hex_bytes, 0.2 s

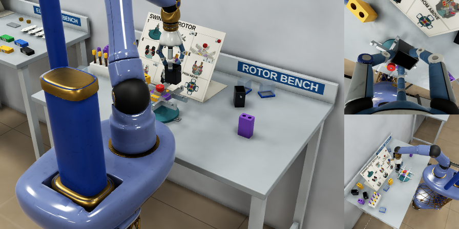R -8 763 1588, 0 100 0, 84 0 -54, 39, tips 0 -26 145, 25 13 146, -26 13 146. Base. Camera 943, 0 53 85, 100 1 0

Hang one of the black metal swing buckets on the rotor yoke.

7F880181D8177F5842D3E80080080080080F7F380E80B7F3800800800
